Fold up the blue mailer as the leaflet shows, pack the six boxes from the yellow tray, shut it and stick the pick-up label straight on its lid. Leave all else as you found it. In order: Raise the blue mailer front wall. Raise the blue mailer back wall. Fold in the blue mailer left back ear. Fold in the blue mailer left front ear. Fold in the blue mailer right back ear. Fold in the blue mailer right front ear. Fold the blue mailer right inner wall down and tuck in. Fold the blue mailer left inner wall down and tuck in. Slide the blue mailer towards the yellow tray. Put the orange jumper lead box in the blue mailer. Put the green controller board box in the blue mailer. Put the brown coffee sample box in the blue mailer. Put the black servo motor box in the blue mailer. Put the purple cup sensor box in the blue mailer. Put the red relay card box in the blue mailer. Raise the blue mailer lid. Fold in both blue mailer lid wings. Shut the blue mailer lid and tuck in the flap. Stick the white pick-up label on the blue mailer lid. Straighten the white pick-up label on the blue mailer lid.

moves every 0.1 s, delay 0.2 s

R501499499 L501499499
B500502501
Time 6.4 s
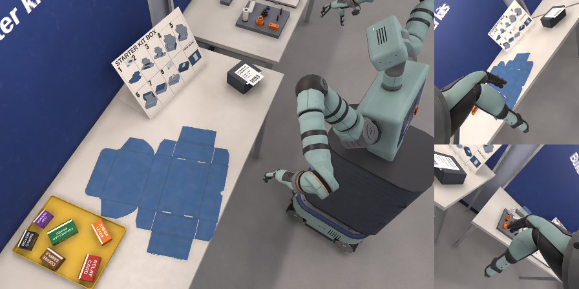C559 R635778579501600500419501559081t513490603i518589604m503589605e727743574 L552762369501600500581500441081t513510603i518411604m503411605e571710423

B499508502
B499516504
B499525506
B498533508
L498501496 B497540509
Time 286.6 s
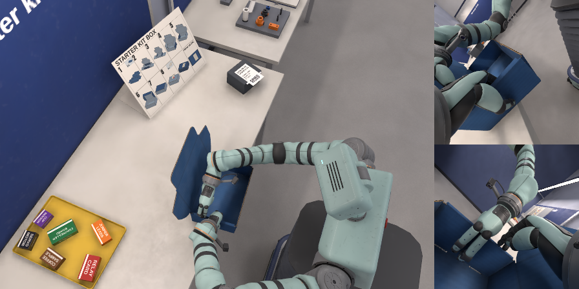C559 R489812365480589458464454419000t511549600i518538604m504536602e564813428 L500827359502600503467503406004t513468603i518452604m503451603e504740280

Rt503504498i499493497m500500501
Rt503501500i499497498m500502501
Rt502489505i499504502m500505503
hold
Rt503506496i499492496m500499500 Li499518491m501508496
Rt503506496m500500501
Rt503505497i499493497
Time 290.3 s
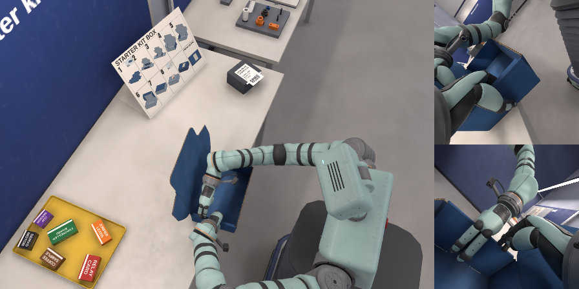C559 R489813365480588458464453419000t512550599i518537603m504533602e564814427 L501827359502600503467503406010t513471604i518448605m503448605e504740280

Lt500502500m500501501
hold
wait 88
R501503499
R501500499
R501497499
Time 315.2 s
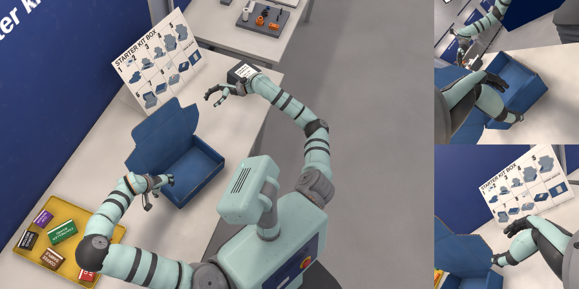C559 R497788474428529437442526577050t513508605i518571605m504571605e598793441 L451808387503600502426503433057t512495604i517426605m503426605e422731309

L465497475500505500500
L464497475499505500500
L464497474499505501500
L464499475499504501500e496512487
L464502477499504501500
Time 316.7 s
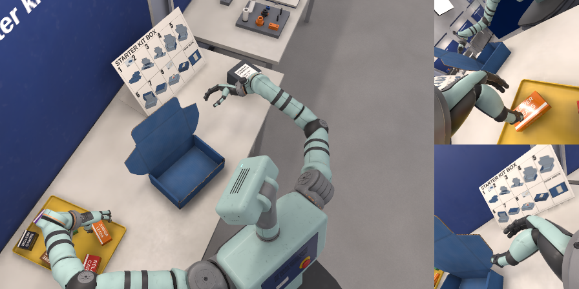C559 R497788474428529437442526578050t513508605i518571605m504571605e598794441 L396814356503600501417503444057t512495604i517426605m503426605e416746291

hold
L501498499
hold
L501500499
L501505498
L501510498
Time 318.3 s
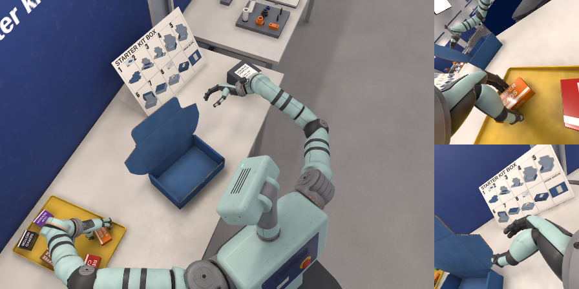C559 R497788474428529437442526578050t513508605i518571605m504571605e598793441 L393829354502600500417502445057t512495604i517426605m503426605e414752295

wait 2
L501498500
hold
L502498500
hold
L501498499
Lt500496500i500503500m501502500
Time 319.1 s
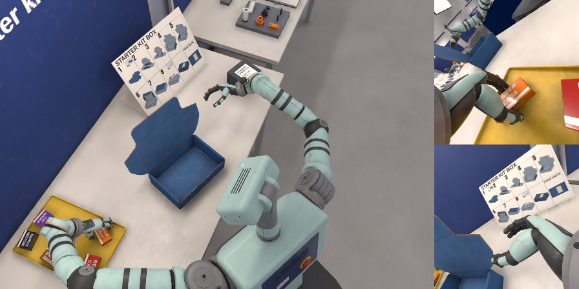C559 R497788474428529437442526578050t513508605i518571605m504571605e598793441 L393829355502600500417502445057t512495604i517426605m503426605e414752295

Lt500494500i500506500m501505500
Lt500494500
Lt500495500i500505500m500505500
Lt500495500i500505500m500505500
Li500505500
Lt500496500i500505500m500504500
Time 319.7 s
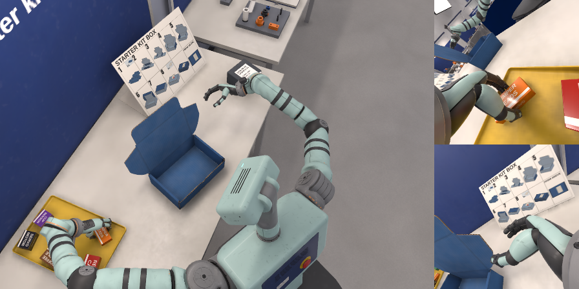C559 R497788474428529437442526578050t513508605i518571605m504571605e598793441 L393829355502600500417502445046t513490604i517432605m504431605e414752295

Lt500501500i501500500m500504500
Li500499500m500504500
Lt500495500i500503500m499500500
Lt501489499i500507499m500501500
Lt501484498i500509499m500502500
Lm500503499
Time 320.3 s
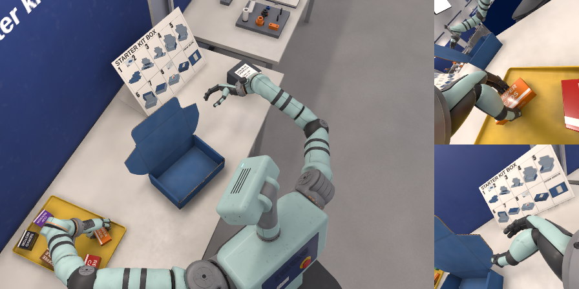C559 R497788474428529437442526578050t513508605i518571605m504571605e598793441 L393829355502600500417502445040t513488605i518436605m503436605e414752295

L501497499t501485498i500510499m500505499
L501491500
L502482500i499510498m500506499
L506474503500499500500t501486497
L511470507
L520472511500498500500
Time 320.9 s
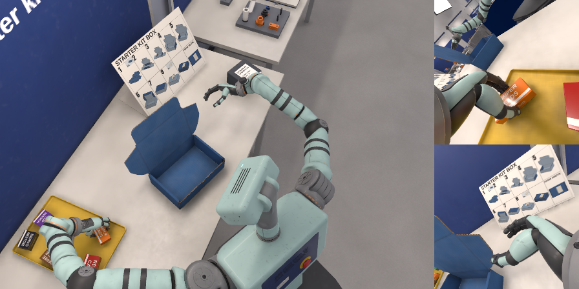C559 R497788474428529437442526578050t513508605i518571605m504571605e598793441 L393825355502600500417502445037t513486605i518436606m503436605e414750294

L528477516500497500500
L532481518500496500500
L533482518500496499500
L533482518500497499500
L532483518501497500500e504489506
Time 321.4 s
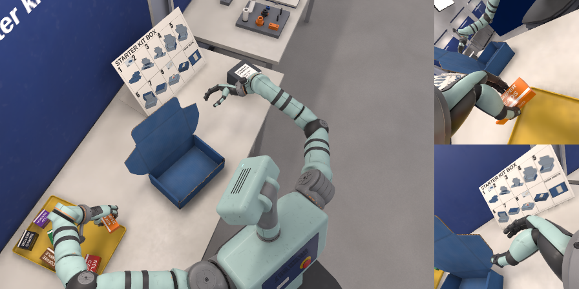C559 R497788474428529437442526577050t513508605i518571605m504571605e598793441 L405812362501600500420501440037t513486604i517437605m503436605e417743290

L533486519501496500500
L534489521500496499500
L534492522500497499500
L533495521500497500500
L533497521501497500500
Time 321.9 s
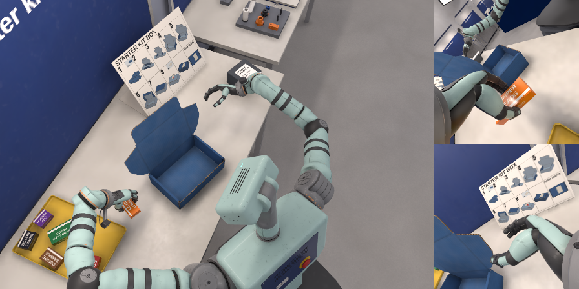C559 R497788474428529437442526578050t513508605i518571605m504571605e598794441 L423805373502600500424501435037t513486604i517437605m503436605e419737293

L534499521501497499500
L534499522501496499500
L534499524501496500500
L533501524
L531504524500499500500
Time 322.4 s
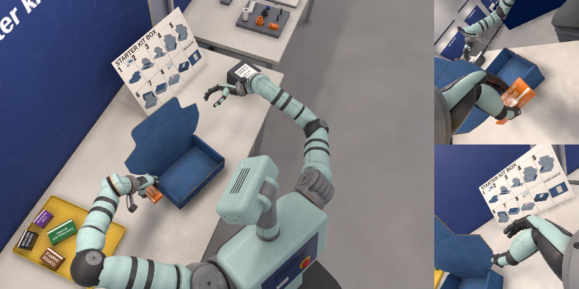C559 R497788474428529437442526578050t513508605i518571605m504571605e598794441 L442804385502600500429502430037t513486604i517437605m503437605e421733303

L528510524t500485498m501504499
L524516522501499500500
L516525514
L507533506
L501535501
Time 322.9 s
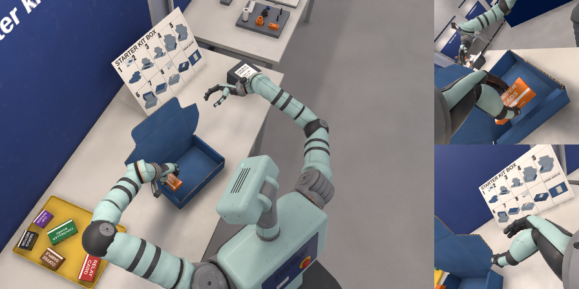C559 R497788474428529437442526578050t513508605i518571605m504571605e598794441 L459809399502600500431501428037t512486605i517437605m504436605e425731321

L500532498
L500523498
L500513499
L500507498
L500503498
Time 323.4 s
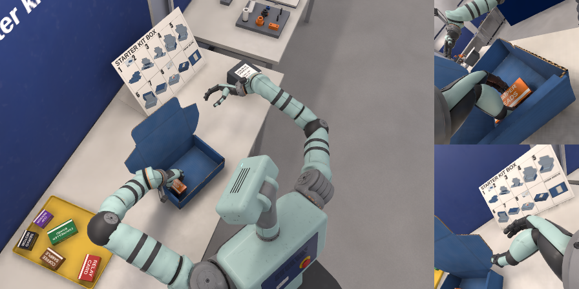C559 R497788474428529437442526578050t513508605i518571605m504571605e598794441 L460826401502600501431502428037t512486605i517437605m504436605e424740329

hold
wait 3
L500499499
L499499498
hold
hold
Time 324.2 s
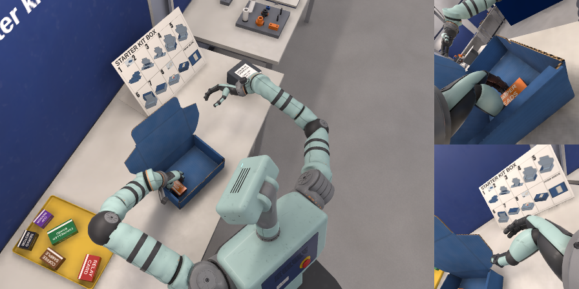C559 R497788474428529437442526578050t513508605i518571605m504571605e598794441 L460829401502600501431502428037t512486605i517437605m504436605e424742329

hold
Lt501492499i500505499m500503499
Lt500499500i500501500m500501500
Lt500501500i500499500m500499500
Lt500501500i500498500m500498500
Lt500502500i500498500m500497500
Lt500502500i500497500m500497500
Lt500503500i500497500m500497500
hold
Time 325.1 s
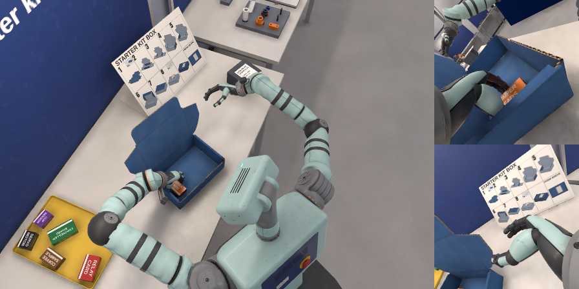C559 R497788474428529437442526578050t513508605i518571605m504571605e598794441 L460829401502600501431502428041t512488605i517435605m504434605e424742329

L500494499t501501500
L500485499
L500475499
L500466499
L500459498
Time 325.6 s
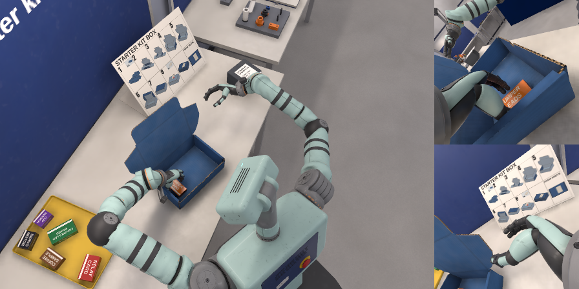C559 R497788474428529437442526577050t513508605i518571605m504571605e598794441 L460824401502600501431502428047t512491605i517432605m504431605e424740328

L499456496
L494462488500497499500t500499500
L483477475500492500500
L475490466500489500500
L472495463499488500500
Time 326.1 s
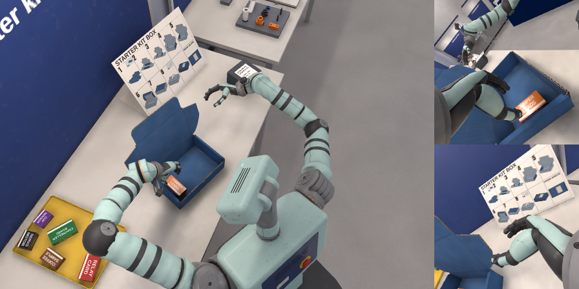C559 R497788474428529437442526577050t513508605i518571605m504571605e598794441 L458804397502600501433502425046t513490605i517432605m504431605e426729319

L471497463499488500500e495502459
L472497463499488500500e493511455
L471499465499488500500e493518455
L467501468499488500500e494524458
L464502470499488500500e496526461
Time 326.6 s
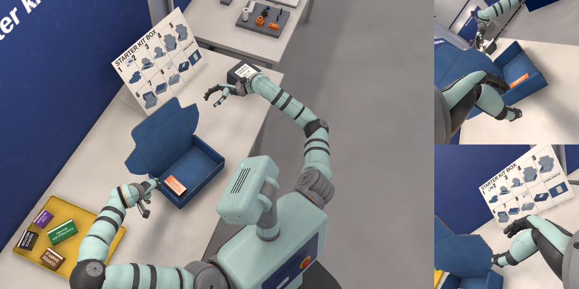C559 R497788474428529437442526577050t513508605i518571605m504571605e598793441 L442802378502600502452502412046t513490605i517432605m504431605e423728294

L463503471499487501500
L464502471499487501500e502520469
L465502471499488501500
L466502472500488501500
L470502475500489500500
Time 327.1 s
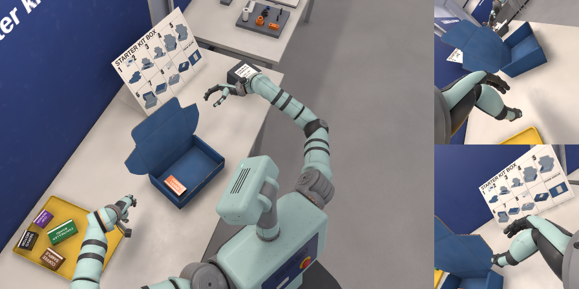C559 R497788474428529437442526578050t513508605i518571605m504571605e598793441 L422804362502600502474502403046t513490605i517432605m504431605e422741271

L475501479499491500500
L482500484499493501500
L490499490500496501500
hold
L500499499
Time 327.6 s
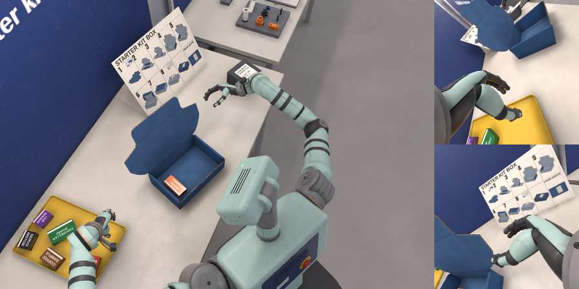C559 R497788474428529437442526578050t513508605i518571605m504571605e598793441 L408805351501600502491502400046t513490605i517432605m504431605e426747260

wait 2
L501498499
hold
L501497500
L501496502502500499500
L501494506504501499500
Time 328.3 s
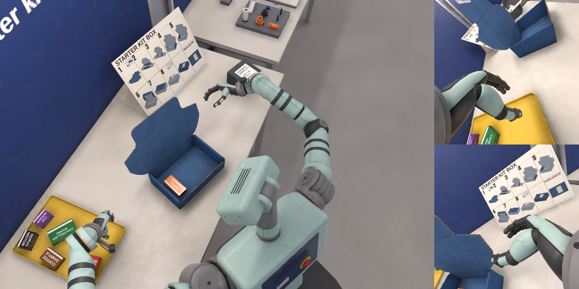C559 R497788474428529437442526578050t513508605i518571605m504571605e598793441 L408805351501600502491502400046t513490605i517432605m504431605e426747259

L500492509507502499500
L499489512510502498500
L497486515512502498500
L494483518514501499500
L489480520517499500500
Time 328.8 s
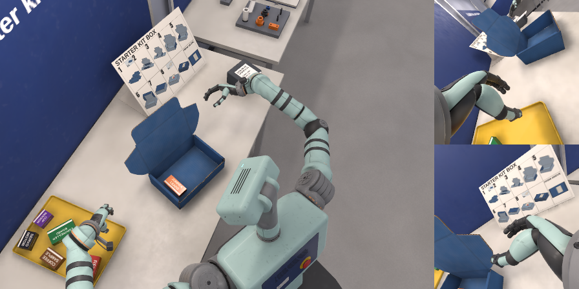C559 R497788474428529437442526578050t513508605i518571605m504571605e598793441 L407801356504599514489515402046t513490605i517432605m504431605e426747260

L484478521518497502500
L478476521519494503500
L471475519518490504500
L464476516517486505500
L458478511515483506500
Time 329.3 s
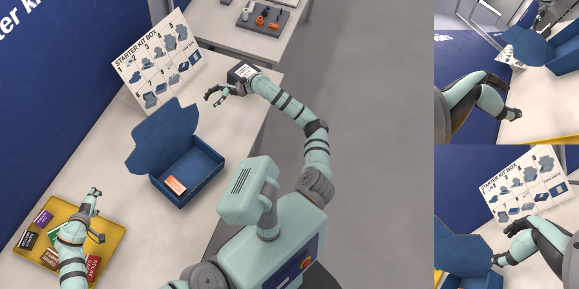C559 R497788474428529437442526578050t513508605i518571605m504571605e598793441 L397790369500589545494545411046t513490605i517432605m504431605e424746264

L453483505511480506500e495499511
L450488499506477506500
L450494492501476505500
L453502487497476502500e495501511
L458509483493477499500
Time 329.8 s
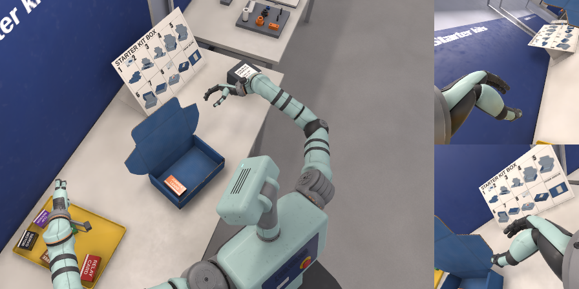C559 R497788474428529437442526578050t513508605i518571605m504571605e598793441 L371782374473578556518562423046t513490605i517432605m504431605e422746269

L464517479489480496500e495503512
L473521478487484494500e494507510
L483525479486487491500
L491523480486491489500e495502511
L499523484486496488500
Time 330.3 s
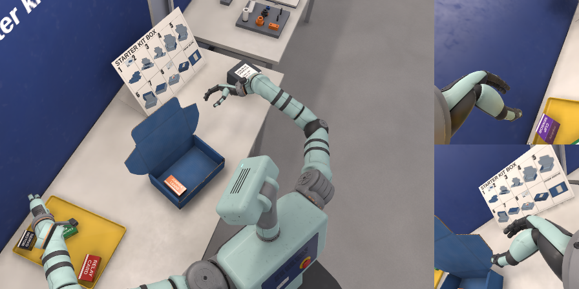C559 R497788474428529437442526578050t513508605i518571605m504571605e598794441 L351791364463588529549546425046t513490605i517432605m504431605e419747274

L505522488488499487500
L509519492491501487500
L512515495493503488500
L512511496494505489500
L512507498496505490500
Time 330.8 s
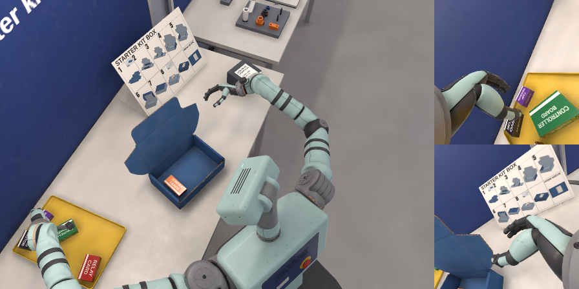C559 R497788474428529437442526578050t513508605i518571605m504571605e598793441 L352804356484598507559516421046t513490605i517432605m504431605e418748278

L511505499498504492500
L508503500499503495500
L505500500500502497500
L503499499500501498500
L502499499
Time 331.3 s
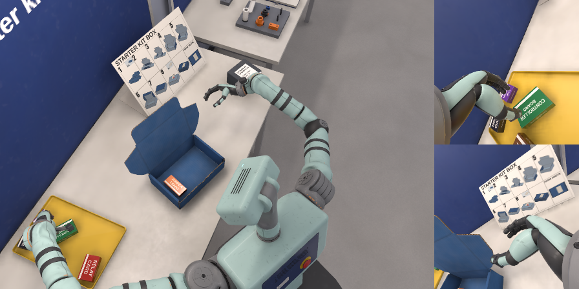C559 R497788474428529437442526578050t513508605i518571605m504571605e598793441 L358809356498600502553503416046t513490605i517432605m504431605e417749280

hold
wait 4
L502498500
hold
hold
Lt500501500i500499500
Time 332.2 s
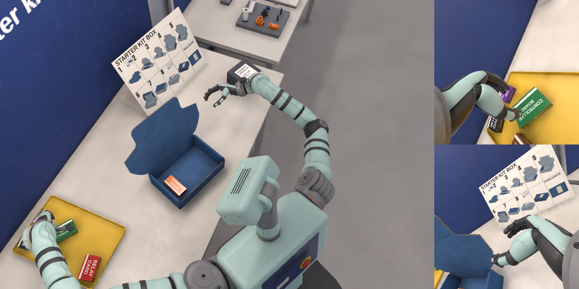C559 R497788474428529437442526578050t513508605i518571605m504571605e598793441 L359809356500600502553502415046t513490605i517432605m504431605e417749280

L501503499t500506500i500493500m500494500
L501509500t500511500i500489500m500489500
L501515500
L501520500
L501522499
L501521499
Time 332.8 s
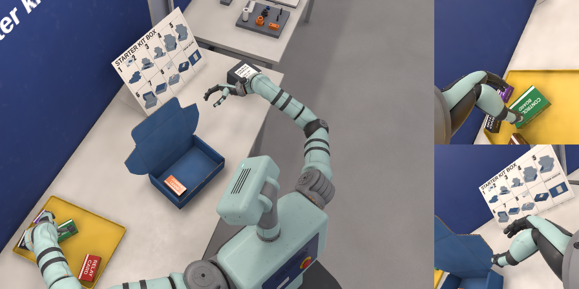C559 R497788474428529437442526578050t513508605i518571605m504571605e598793441 L358813356500600502553502415063t513498605i518422605m504422605e416751281

L501521499
L501520499
L501515500
L502508500e498502507
L502502499
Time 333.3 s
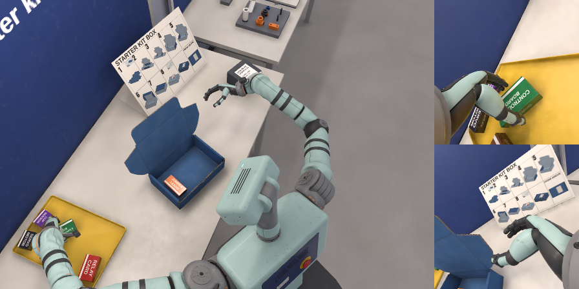C559 R497788474428529437442526578050t513508605i518571605m504571605e598793441 L358826356500600502553502415068t513501605i518421605m504420605e414756283

hold
hold
hold
L501499500t500497500i500505500m500505500
hold
Lt500497500i500505500m500505500
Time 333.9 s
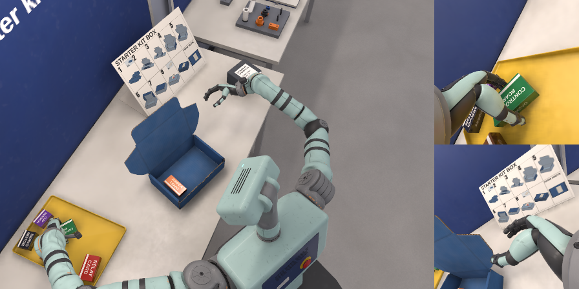C559 R497788474428529437442526578050t513508605i518571605m504571605e598793440 L359829356500600502553502415068t513501605i518421605m504420605e414756284

Lt500497500i500505500m500505500
Lt500497500i500505500m500505500
Li500505500m500505500
Lt500497500i500505500m500505500
Lt500502500i501500500m500505500
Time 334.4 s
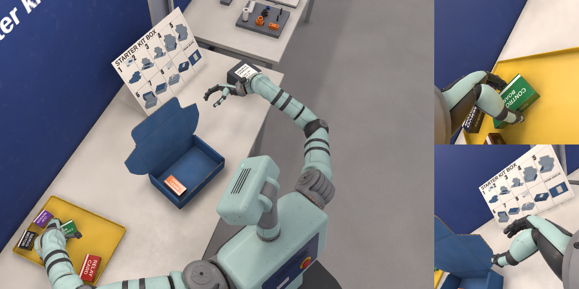C559 R497788474428529437442526578050t513508605i518571605m504571605e598793440 L358829356500600502553502415055t513496605i517429605m504428605e414756284

Lt500497500i500502500m500501500
Lt500490500i500505500m500501500
Lt500484499i500509499m500502499
Lm500503499
Lt501486499i500510499m500506499
L502492499
L502483499
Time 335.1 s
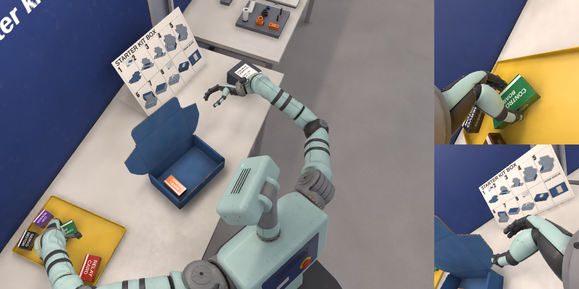C559 R497788474428529437442526578050t513508605i518571605m504571605e598793440 L358829356500600502553502415052t512495605i518431605m504430605e414756284

L506475500
L513469503
L523470507500498500500
L533476509500497500500
L539481511500496500500
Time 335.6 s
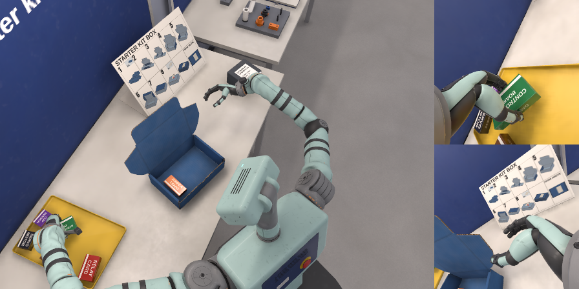C559 R497788474428529437442526578050t513508605i518571605m504571605e598793440 L362818357499600502554502416051t513495605i518432605m504431605e416752281

L542483513500496500500
L542484513500497499500
L542484512499497499500
L542484512500496499500
L541484513500496500500
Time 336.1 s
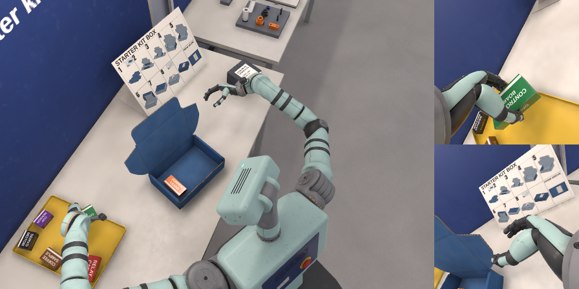C559 R497788474428529437442526577050t513508605i518571605m504571605e598793440 L384809363499600502559502420051t513495605i518432605m504431605e419746275

L541488513500497500500e500491512
L543494513500497499500
L544497513500497499500
L544498513500498499500
L543498513500498499500
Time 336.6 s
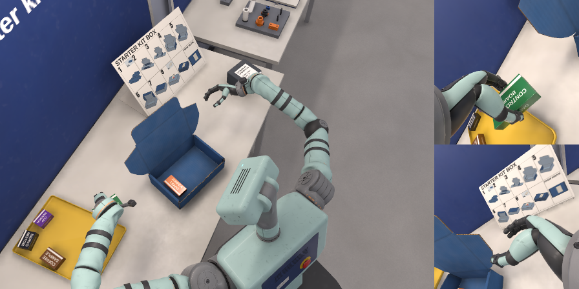C559 R497788474428529437442526578050t513508605i518571605m504571605e598794441 L407804370499600502565502424051t513495605i518432605m504431605e420742278

L544497513500497499500
L544498514500497500500e501486536
L542499515500498500500
L538499520500498500500
L532499528
